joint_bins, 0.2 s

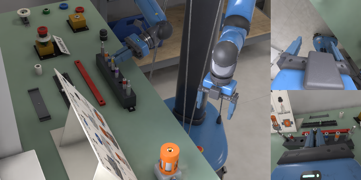R joints -50 -17 100 -76 -77 -87, 424 -134 954, 85 -46 -26, -48 -88 1, 11. L joints 11 17 97 0 -114 -11, 520 299 981, 0 0 -100, 0 -100 0, 94. Torso joints 782. Base. Camera 1588 572 1980, -67 -35 -65, -49 87 2

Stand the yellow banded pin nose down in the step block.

128 128 127 128 128 129 0 128 128 128 128 128 128 255 128 128 128 128
